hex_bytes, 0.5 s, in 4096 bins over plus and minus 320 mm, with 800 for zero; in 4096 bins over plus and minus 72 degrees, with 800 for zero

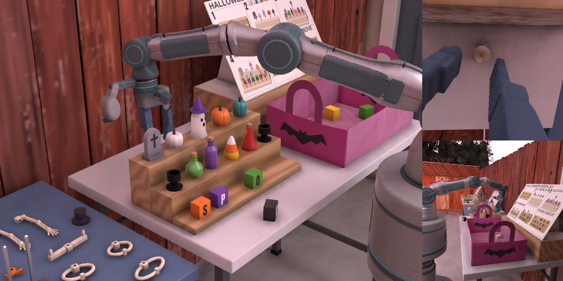R -162 758 1564, 10 98 -15, -84 0 -55, 38. Base. Camera 861, 0 43 90, 100 1 0

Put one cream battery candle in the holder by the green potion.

8037FF8A4800800800952800800800
